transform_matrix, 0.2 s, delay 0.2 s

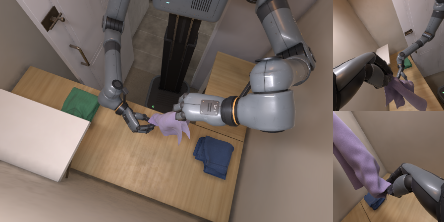R 543 -35 1118, -25 86 -45, 96 29 2, 0, tips 16 42 124, 24 53 125, 6 52 125, -13 47 121. L 559 65 1416, -14 -16 -98, -8 99 -15, 0, tips 16 -45 121, 24 -57 125, 6 -55 124, -13 -50 121. Base. Camera 749 7 1887, -34 1 -94, -21 97 8
right matrix: -0.143 0.957 -0.251 0.543 0.426 0.288 0.857 -0.035 0.893 0.016 -0.450 1.118; gripper: 0.000; thumb: 0.016 0.042 0.124; index: 0.024 0.053 0.125; middle: 0.006 0.052 0.125; ring: -0.013 0.047 0.121
left matrix: -0.987 -0.079 -0.142 0.559 -0.056 0.986 -0.157 0.065 0.153 -0.147 -0.977 1.416; gripper: 0.000; thumb: 0.016 -0.045 0.121; index: 0.024 -0.057 0.125; middle: 0.006 -0.055 0.124; ring: -0.013 -0.050 0.121
base: 0.000 0.000 0.000

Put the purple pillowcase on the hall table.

right matrix: -0.174 0.969 -0.174 0.546 0.545 0.242 0.803 -0.063 0.820 0.045 -0.570 1.170; thumb: 0.021 0.070 0.111; index: 0.022 0.035 0.117; middle: 0.006 0.042 0.121; ring: -0.012 0.047 0.121
left matrix: -0.974 -0.154 -0.169 0.564 -0.125 0.978 -0.169 0.082 0.191 -0.144 -0.971 1.396; thumb: 0.020 -0.064 0.111; index: 0.023 -0.041 0.118; middle: 0.006 -0.048 0.121
